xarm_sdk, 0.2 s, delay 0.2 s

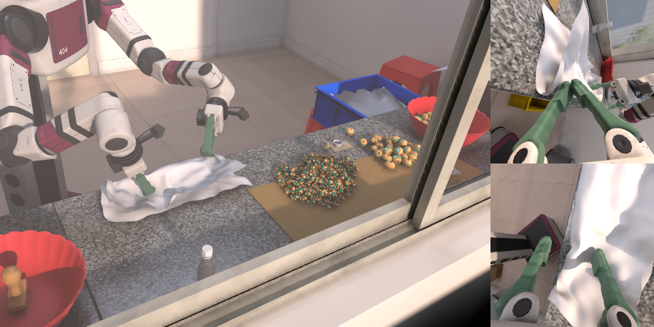R 451 -307 784, 1 52 -86, 65 -65 -39, 69. L 568 -164 794, 10 -90 -42, 4 -42 91, 0. Camera 845 -1125 1433, -15 82 -56, 97 23 8
right.set_servo_cartesian([450.7, -306.5, 784.2, -155.5, -20.0, 36.3])
right.set_gripper_position(586)
left.set_servo_cartesian([568.3, -163.7, 794.2, 114.8, -0.2, 6.1])
left.set_gripper_position(0)

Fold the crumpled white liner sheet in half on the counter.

right.set_servo_cartesian([450.9, -306.8, 782.1, -155.1, -19.9, 36.1])
right.set_gripper_position(588)
left.set_servo_cartesian([570.3, -162.3, 771.7, 114.8, -0.1, 6.3])
left.set_gripper_position(1)
